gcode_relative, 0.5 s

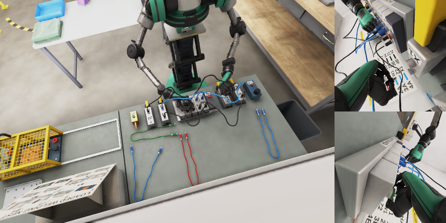R 614 -173 75, 96 14 -26, -14 99 3, 1, tips 15 35 106, 20 58 107, 7 45 63, -10 43 56, -22 42 51. L 612 99 127, 96 20 -20, -20 98 0, 3, tips 19 -33 107, 19 -56 108, 6 -45 63, -10 -43 56, -22 -42 51. Base. Camera 1053 -339 992, -46 3 -89, 25 96 -9

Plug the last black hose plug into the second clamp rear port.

T1 G91 G1 X0.1 Y0.0 Z-4.8 A0.0 B0.0 C0.0 S0.0
T1 M100 (thumb) 1.3 -0.2 0.1
T2 G91 G1 X0.0 Y0.0 Z0.0 A0.0 B0.0 C0.0 S0.0
